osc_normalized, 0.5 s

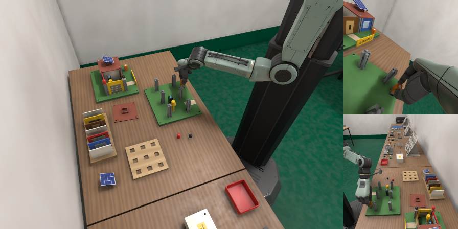R 125 -447 872, -1 -1 -100, -58 -81 2, 5, tips 20 39 149, 22 73 150, 8 54 76, -13 52 68. Base. Camera 914 95 1675, -52 -41 -75, -63 78 1

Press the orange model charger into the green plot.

[-0.004, 0.005, -0.062, -0.004, 0.005, 0.000, 1.00, 0.000, 0.000, 0.000, 0.000, 0.000, 0.000, 0.000, 0.000, 0.000, 0.000, 0.000, 0.000, 0.000, 0.000, 0.000]
